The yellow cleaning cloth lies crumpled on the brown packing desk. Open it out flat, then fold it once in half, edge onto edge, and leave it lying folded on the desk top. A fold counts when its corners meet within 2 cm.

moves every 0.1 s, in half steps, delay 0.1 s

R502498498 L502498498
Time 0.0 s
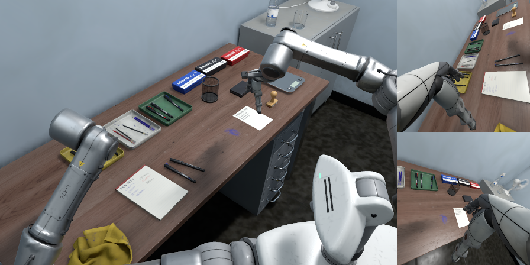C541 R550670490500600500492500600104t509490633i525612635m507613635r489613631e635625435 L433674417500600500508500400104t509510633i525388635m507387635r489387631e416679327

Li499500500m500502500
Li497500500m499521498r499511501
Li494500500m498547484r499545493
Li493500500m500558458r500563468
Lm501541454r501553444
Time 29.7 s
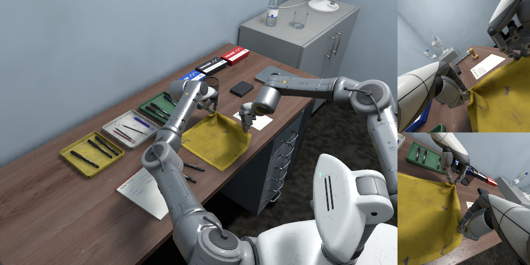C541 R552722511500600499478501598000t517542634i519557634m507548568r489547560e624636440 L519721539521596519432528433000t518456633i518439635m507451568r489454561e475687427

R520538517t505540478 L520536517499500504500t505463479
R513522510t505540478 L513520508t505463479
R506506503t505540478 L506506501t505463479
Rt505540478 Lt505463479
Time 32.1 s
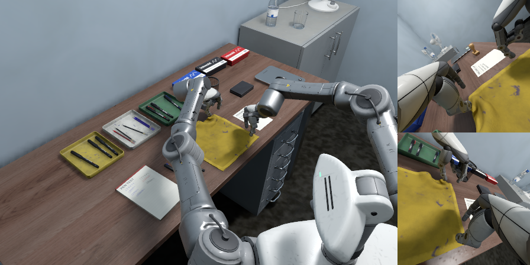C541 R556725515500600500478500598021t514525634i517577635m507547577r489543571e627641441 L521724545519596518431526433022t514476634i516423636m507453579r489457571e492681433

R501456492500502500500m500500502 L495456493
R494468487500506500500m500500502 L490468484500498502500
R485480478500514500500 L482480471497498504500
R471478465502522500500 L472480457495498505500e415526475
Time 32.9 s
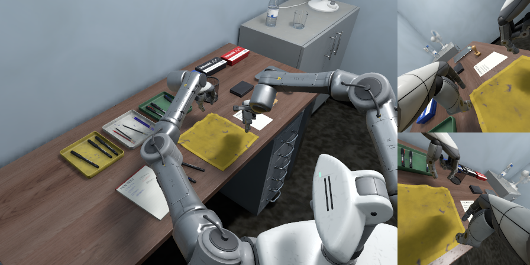C541 R549713505499600501499499600020t514525634i517576635m507547580r489543572e618627436 L512713536514598515432520430020t514475634i516423636m507453580r489457571e473680427

R460506431500534500500 L450504444491496505500
R460508429500534500500 L448506441491496505500
R460506429500532498500e425494474 L448506441491498507500
R460506431500532498500 L450506442491498507500
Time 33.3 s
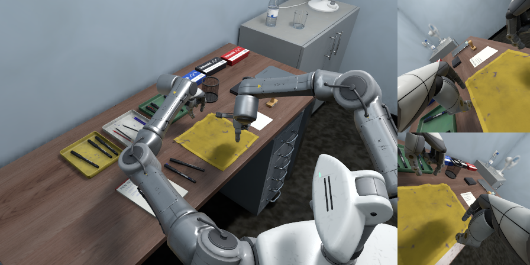C541 R540714491500600501524499597020t514525634i517576635m507547580r489543572e604623431 L501714525509599510433513427020t514475634i516423636m507453580r489457571e458682418

R460506431500532498500 L450506444493496507500
R462506433500532500500 L452506446493496507500
R468504443500528500500 L459504453493498505500
R478502458500520500500 L471502465493498503500
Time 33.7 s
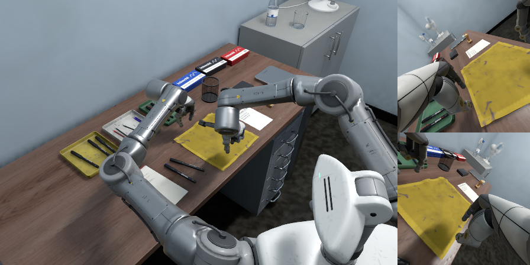C541 R532715477501600502546498589020t514525634i517576635m507547580r489543572e590622425 L489715513503600505434506425020t514475634i516423636m507453580r489457571e447683409

R488502474500512500500 L483500479
L496500489498500502500
L501498496
R502498498
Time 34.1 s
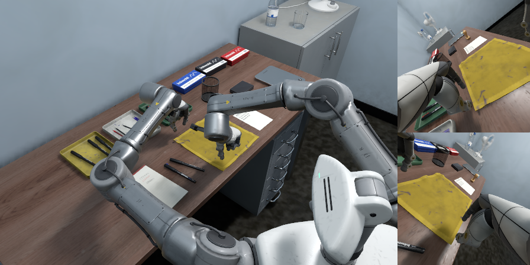C541 R528716471501600502555497583020t514525634i517576635m507547580r489543572e585623422 L485716507502600502435503424020t514475634i516423636m507453580r489457571e443682406

hold
hold
hold
L504498501
L504498503
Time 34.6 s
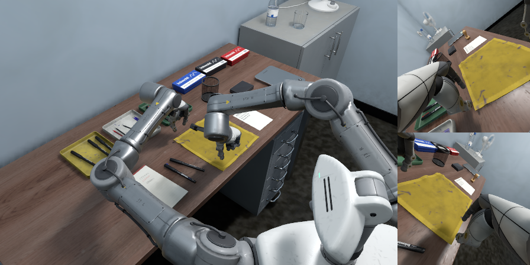C541 R528716471501600502555498583020t514525634i517576635m507547580r489543572e585623422 L485716507502600502435503424020t514475634i516423636m507453580r489457571e443682406

Le505494507
hold
hold
R502512500 L505510497
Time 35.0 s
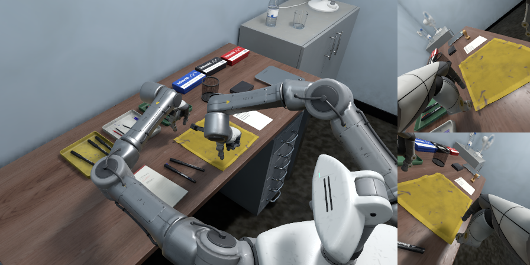C541 R528716471501600502555498583020t514525634i517576635m507547580r489543572e585623422 L485716508502600502435503424020t514475634i516423636m507453580r489457571e443681406

R502530502 L507528497
R503546505 L510546500
R503552507 L510552500
R504546503 L509546497
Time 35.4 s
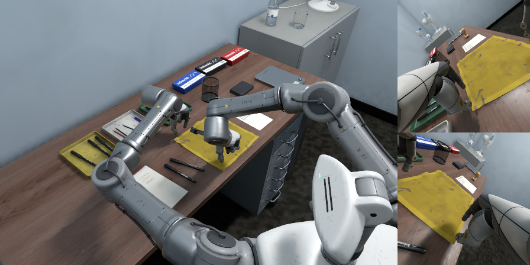C541 R528722472501600502555498583020t514525634i517576635m507547580r489543572e584626424 L486722508502600502435503424020t514475634i516423636m507453580r489457571e444684406

R502534498 L507534497
R502522498 L505522497
R502514498 L502512498
R502506498 L500506498
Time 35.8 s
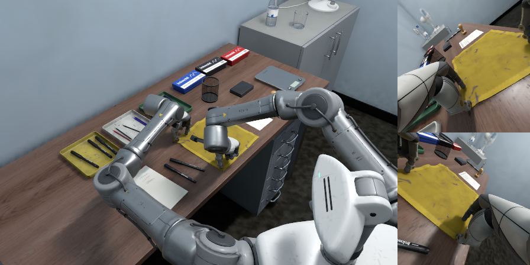C541 R528730472501600502555498583020t514525634i517576635m507547580r489543572e582632425 L487730508502600502435503424020t514475634i516423636m507453580r489457571e444689405

R502502498
Li500501500
hold
Rt500501500i499498500 Li500503500
R502500500t501504500i500495500 L502500498t501497501i500506500
L502498498i500506500
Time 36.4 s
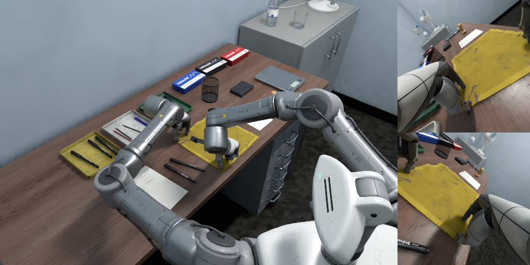C541 R528731472501600502555498583020t514526634i516576635m507547580r489543572e582632425 L487731508502600502435503424020t515474634i516424636m507453580r489457571e444689405

Rt501504500i500494500 Lt501496500i500507499
Rt501504500i500495500 Lt501494500i500507500
Ri500494500 Lt501494500
Rt501504500i501494500 Lt501495500i501505500
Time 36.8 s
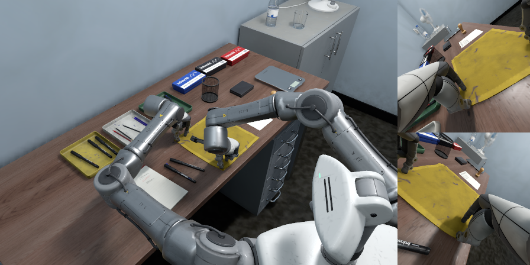C541 R528731472501600502555498583013t515529634i516571636m507547580r489543572e582632425 L487731508502600502435503424013t515471634i516431636m507453580r489457571e444689405

Rt501504500i501494500 Lt501494500i501507500
R502500498t501504500i501494500 Lt501494500i501507500
Rt500504500i500493499 Lt501494500i501507500
Rt500504500i500493499 Lt501494500i501507499
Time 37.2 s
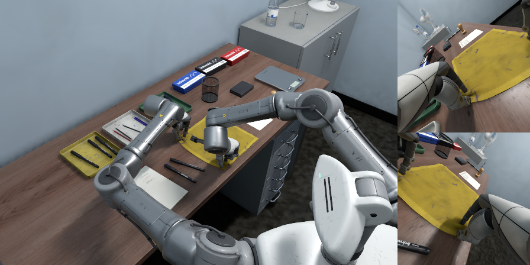C541 R528731472501600502555498583006t516533634i517564636m507547580r489543572e582632425 L487730508502600502435503424003t516464635i517438636m507453580r489457571e444689405

Rt501504500i501494500 Lt501493499i501508498
Rt501505500i501495500 Lt502492499i501507498
Rt501505500i501494499 Lt501496499
Rt501506500i501493498 Lt501488496i501510496
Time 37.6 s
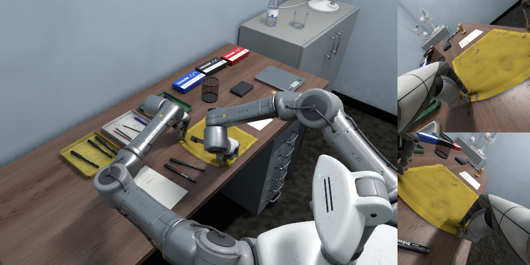C541 R528731472501600502555498583000t516536635i518558636m507547580r489543572e582632425 L487730508502600502435503424000t516462635i518442636m507453580r489457571e444689405

Rt501507499 Lt504472488i505526488m500500497r500499497
R504498499t501511496i501489496m500500499r500500499 L502498500t506458478i508539477r500500497
R508490503t503527489i505473488m500500497r500500497 L505490505t506455476i509542474m500500497r500500497
R511480510t506541479i509460476m500500496 L511478510t506455476m500500497r500500497
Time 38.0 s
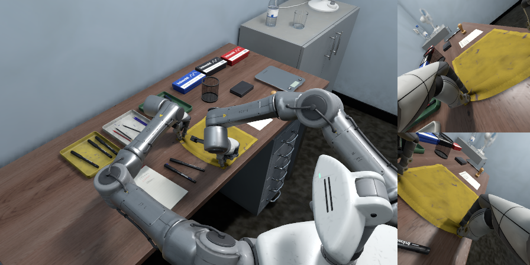C541 R528731472501600502555498583000t516538635i518557636m507547580r489543571e582632425 L487730508502600502435503424000t517461635i518444636m507453578r489456569e444689406

R518460517t506544476i510457472r500500497 L518460515500500502500t506455476m500500497r500500497
R523448520498500502500t506544477m500500497r500500497 L521446519t506455475i509542473m500500497r500500497
R522452517t506543477m500500497r500500497 L520452517498500502500t506455475m500500497r500499497
R514468512t506543477m500500497r500500497 L514466512t506455475i509543473m500500497r500499497
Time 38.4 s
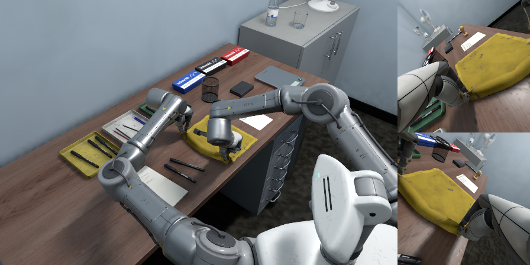C541 R531724476501600502555498583000t517539635i518556636m507547576r489543567e586628426 L490724512501600502435502424000t517460635i518443636m507452574r489457565e448685409

R505484505t506543476m500500497r500501497 L507482505t506455475m500500497r500499497
R502494500t506543476m500500497r500501497 Lt506455475m500500497
Rt506543476m500500497r500501497 Lt506455475m500500497r500499498
Rt506543476m500500497 Lt506455475m500499498
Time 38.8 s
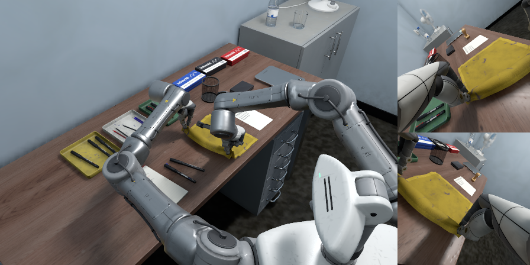C541 R533720478500600501555499583000t517539634i518556636m507547572r489544563e589626426 L491719513501600500435501424000t517460635i518443636m507452570r489455562e450683412

Rt506543476m500501497r500501498 Lt506455475m500499498r500498499
Rt506543476 Lt506455475
Rt506543476m500501499r500502499 L502498498t506455475
R508494503t506543476 L507492505502496500500t506455475
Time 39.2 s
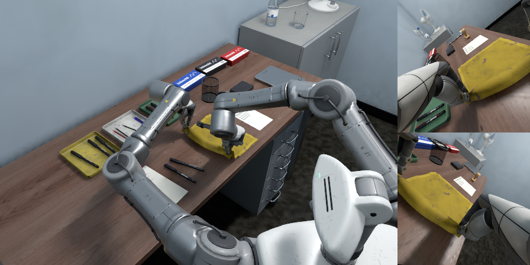C541 R533720478500600501555499583000t517539634i518556636m507548568r489545561e589626426 L491719513501600501435501424000t517460635i518443636m507451567r489453560e450683412

R516486513t506543476 L516486513504494499500t506455475
R530478529t506543476 L530478527505490497500t506455475
R544474545498500502500t506543476e530496513 L542476543507488495500t506455475
R552488555t506543476e533508519 L551488552507486495500t506455475
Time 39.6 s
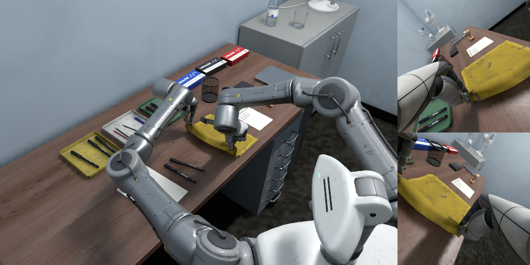C541 R537717482500600501555499583000t517539634i518556636m507548568r489547560e592625427 L495716518503600503439504421000t517460635i518443636m507451567r489453560e452683414

R552508557t506543476 L552508555509486495500t506455475
R549530552t506543476 L549528552509488497500t506455475
R541540547t506543476 L543540547509490497500t506455475
R535544536t506543476 L535542536507492497500t506455475
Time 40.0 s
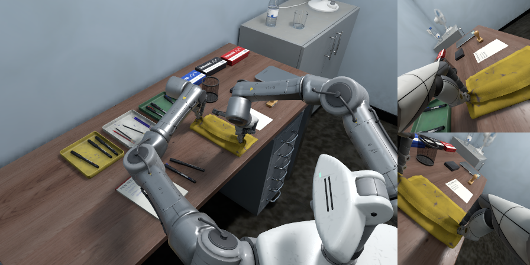C541 R547720494500600499555501583000t517539634i518556636m507548568r489547560e599627431 L506720530505600508447510416000t517460635i518443636m507451567r489453560e463684421

R528540527t506543476 L526540526504494499500t506455475
R518528515t506543476 L518528517t506455475
R511516508t506543476 L511516508t506455475
R506506503t506543476 L506506501t506455475
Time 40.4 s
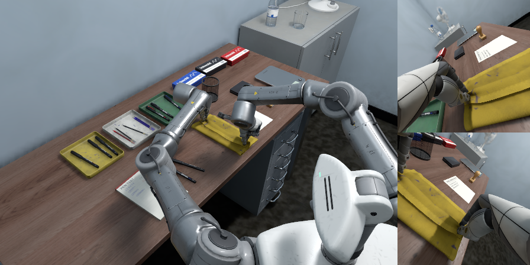C541 R552728500500600500555500583000t517539634i518556636m507548568r489547560e601634435 L510727536506599510450512414000t517460635i518443636m507451567r489453560e471688425

R504502501t506543476 Lt506455475
Rt506543476 Lt506455475
Rt506543476 Lt506455475
Rt506543477 Lt506456475
Rt504535483i507466480m500500502r500499501 L502496498t505464482i507534481m500500502r500501502
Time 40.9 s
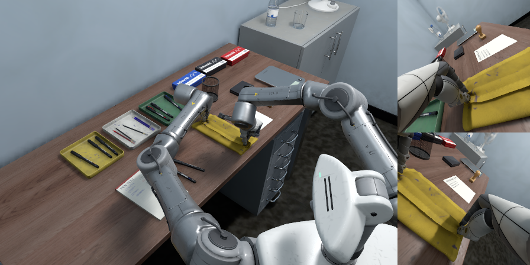C541 R552728500500600500555500583000t517539634i518556636m507548568r489547560e602635435 L511728536506599511450512415000t517460635i518443636m507451567r489453560e472689425

R502496498t501513494i502491494m500499506r500498506 L504496501t501487493i502510494m500502507r500503506
Rt498492499i498516500m500499511r500498508 Lt498508499i498487500m500500509r500502507
R502498498t498487500i498517499m500498508r500499506 L504498499t498513499i498482499m500500507r500501506
R504500501t497485501i498518500m500500505r500499505 L506498501t497515500i497482499m500499504r500501506
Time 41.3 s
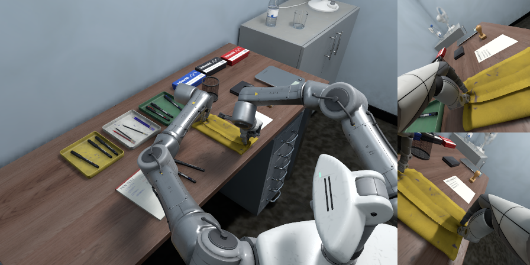C541 R552728500500600500555500583001t517538633i517563635m507547577r489545567e602635435 L511728536506599511450512414001t516462633i518438635m507452575r489456567e472689425

R509500505t498492501i499508500m500500502r500499504 L509498505t499509501i499491500m500500502
R518498515t500498500i500501500 L518498515t499504501i499498501m500500502
R527498524 L527498522i500501501
R530498531t500501500 L530498529i500502500m500500502
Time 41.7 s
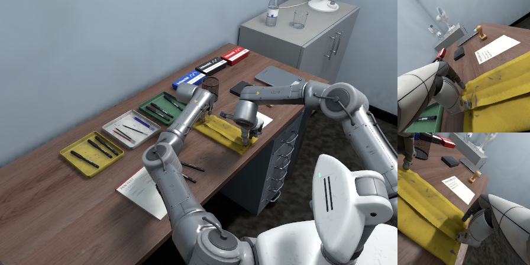C541 R555728503500600500555500583018t515527634i516575635m507547580r489544571e603635436 L513728539507599510450512414020t514475635i516424636m507452578r489457572e475688427

R531496533 L532496531m500501501
R528490529 L528488527t500499499m500501501
R525480524 L523478522t500498499
R516452513 L516452513t500498499
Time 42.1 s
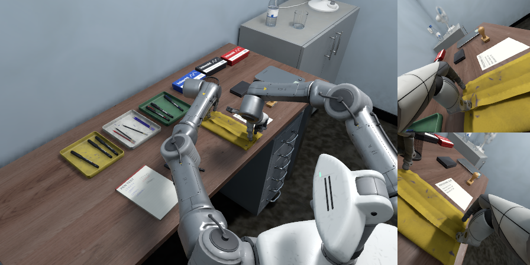C541 R560727510500600500555500583017t515527634i516575635m507547580r489544572e607637437 L519727546507599510450512414019t514475634i516426635m507453580r489457572e489683432

R509422505 L510422503
R497400493 L498398488t500499500
R487392480 L488390476
R478396472e499476492 L479396466e449456490
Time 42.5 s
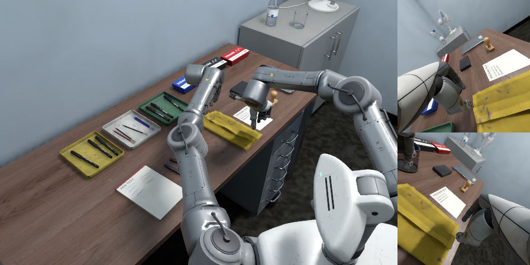C541 R561711510500600500555500583017t515527634i516574635m507547580r489544572e610630435 L520710547506599511450512414017t515473634i516426635m507453580r489457572e494674434

R474406470e486456476 L475404464
R485438478 L482438473
R494470487 L494470487
hold
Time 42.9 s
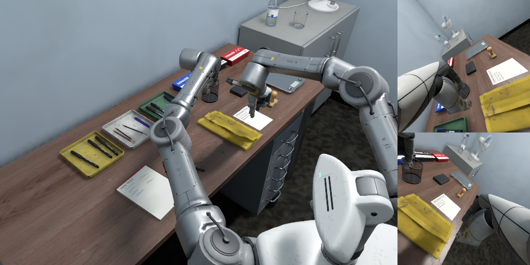C541 R557694505500600500555500583017t515527634i516574635m507547580r489544572e609619430 L516694541506599511450513414017t515473634i516426635m507453580r489457572e482666431

R504502503
R502502498t500501500i500501500 L501502494i500501500
R494520489500498500500t501504500i500497500 L489520478498502502500t500497500i500504500
R485546481500496500500t501507500i500493500 L478550460493506503500t501494500i500508500
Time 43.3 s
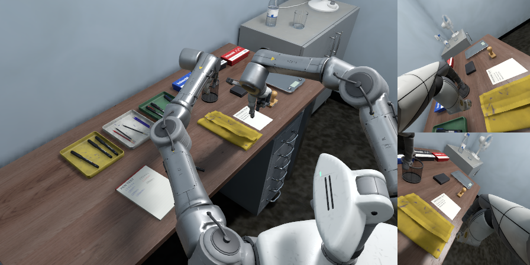C541 R557695505500600500555500583017t515528634i516575635m507547580r489544572e609619430 L516695541506599511450512415017t515472634i516426635m507453580r489457572e482666431

R477570480498494502500t501510500i500490500 L476574460491506505500t502491500i501510500
R476582482496492501500t502509500i501489500 L484584469489506506500t502490501i501508500
R484586485495492503500t501507498i501493498r500500499 L493586477489508508500i500505500
R488582488497494504500t500499500i500501500r500500499 L499582480489508508500t500498500i500504500
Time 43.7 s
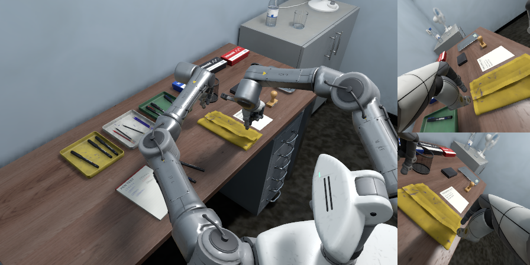C541 R552711502499600498551502586001t517538634i517564635m507547580r489544572e606625432 L511711534502600504445504416001t516462634i517436636m507453580r489457572e474674428

R491572491497496504500t500500501i500500501r500499500 L501572482489506506500t500499499
R493560493498496502500t500505499i501495499r500500499 L500558488491504507500t500499500i500501500
R497542495t502524491i504477490m500500497r500501497 L501542494493502505500
R502528498t500501500i500499500m500500501r500500501 L505526497
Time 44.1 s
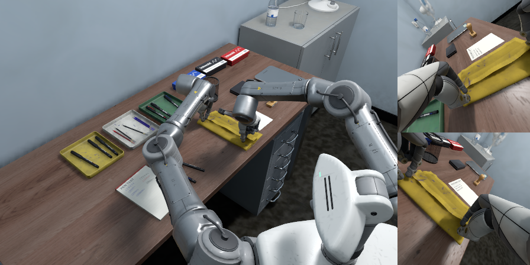C541 R550726500498600495548505588000t517542633i518559634m507547580r489543570e604633436 L510726532497600496442496419000t517460634i517439636m507453580r489457572e476681428

R506514501t499499500i499502501m500500499r500500501 L504512499
R506506501t500501500i500500501m500500498r500500499 L504506501
R509500505t499497501i499502501m500500501r500500501 L509500505
R512498512t499501500i500499500m500500501r500500501 L515498508
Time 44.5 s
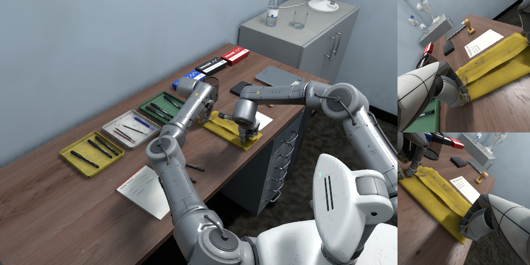C541 R550729501498600496548505588000t517544633i518558634m507547578r489544570e604636436 L510729532497600496442495419000t517460635i517439636m507453580r489457572e478682429

R518498517t500509497i501492497m500500498r500500498 L518496513502500500500
R521496519t501512496i502489496 L520496517504500499500
R521494521502500500500t500509497i501492497m500500497r500500497 L521494519507500497500
R521492521502500498500t500506498i501494498m500500497r500500497 L521490519507500495500
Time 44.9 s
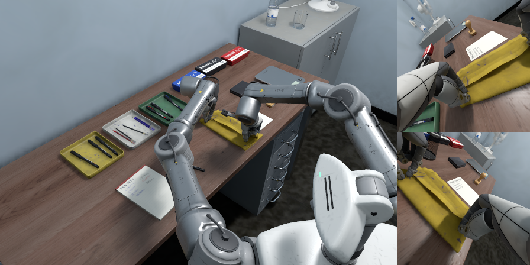C541 R554729505498600496548505588000t518545633i518557634m507547576r489544568e606637437 L514729536498600497442496419000t517460635i517439636m507453580r489457572e484681431

R521488519504500499500t500505498i501495498m500500497r500500497 L520486517509500493500
R521482519504500499500t499495502i499504502m500500502r500500504 L520482515511500494500
R521474519504500499500m500500502 L518474515513500492500
R521466519505500497500t499496501m500500502 L520464515516500490500
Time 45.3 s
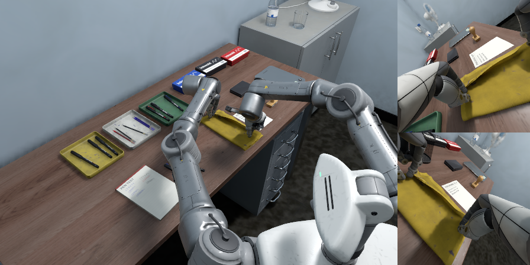C541 R558726510499600498548502588000t517543634i518559635m507547576r489543568e608637438 L518726541503600504442505419000t517460635i517439636m507453580r489457572e490680433

R516446515t500499500i500501500m500500502 L515446510511500492500
R509422505e504468488 L508424503
R503420496m500500502 L501420494
R499454494m500500502 L500454490
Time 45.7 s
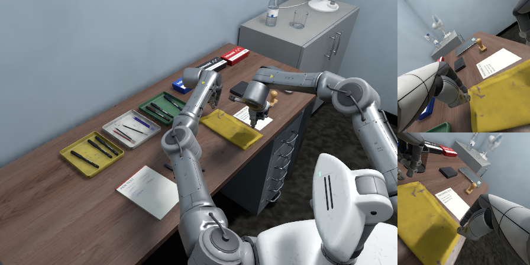C541 R560713513500600500548500588000t517540634i517561636m507547578r489544571e610632436 L521714544507599510442512419000t517460635i517439636m507453580r489457572e490676433

hold
hold
L503500496
hold
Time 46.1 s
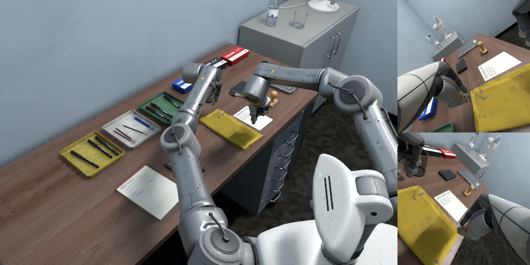C541 R560711513500600499548500588000t517541634i517561636m507547580r489544571e610629435 L520711544507599510442512419000t517460635i517439636m507453580r489457572e489674433

hold
R501494496t499496500i499504500 L501494492t500504500i500497500
R497488493t499493500i499507500 L498488490t499507500i499493500
R492476487t498490500i499510500 L492476485t498510500i499490500
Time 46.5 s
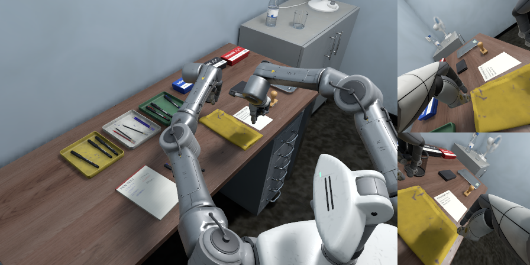C541 R560710512500600500548500588000t517539634i517563636m507547580r489544571e610629435 L520710543507599510442512419000t517462635i517438636m507453580r489457572e489674433

R487464480t498489500i499511500 L485464478t498510500i499489500
R484456475t499491500i500509500 L484454473t499509500i500491500
R482452475 L482450473i500494500
R484452475 L484452473
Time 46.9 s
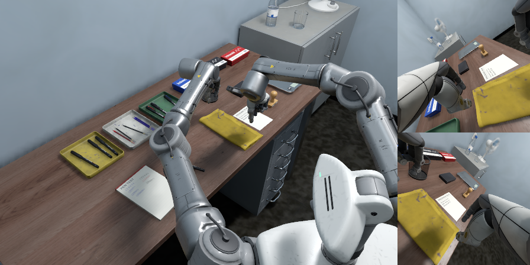C541 R556702508500600500548500588018t515527634i516575636m507547580r489544571e609625433 L517703540507599510442512419018t515473635i517425636m507453580r489457572e482673431

R485454478 L484454475
R489462482 L487462480
R492474487 L492472485
R495486491 L497484491
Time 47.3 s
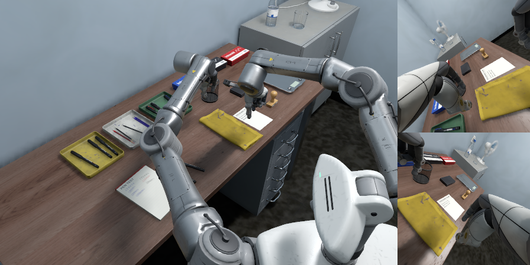C541 R553694504500600500548500588020t514525634i517576636m507547580r489544571e608620430 L513694535507599510442513419020t514475635i517424636m507453580r489457572e475670429

hold
hold
L503498496
hold
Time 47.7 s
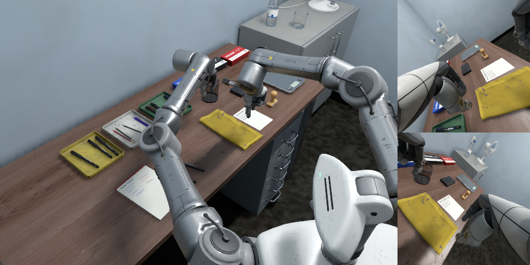C541 R552693504500600500548500588020t514525634i517576636m507547580r489544571e608619429 L513693535508599510442512419020t514475635i517424636m507453580r489457572e475669428

hold
hold
hold
hold
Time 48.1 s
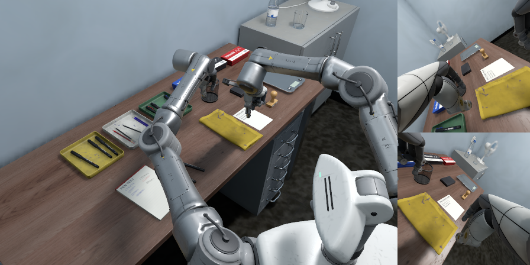C541 R552693504500600500548500588020t514525634i517576636m507547580r489544571e608619429 L513693535508599510442512419020t514475635i517424636m507453580r489457572e474669428

hold
hold
hold
hold
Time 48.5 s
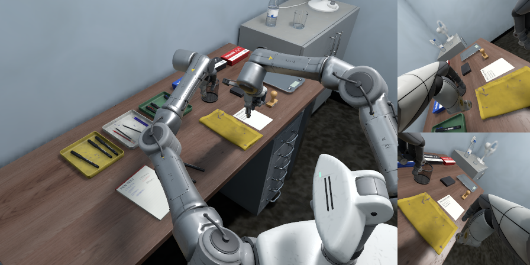C541 R552693504500600500548500588020t514525634i517576636m507547580r489544571e608619429 L513693535508599510442512419020t514475635i517424636m507453580r489457572e474669428

done
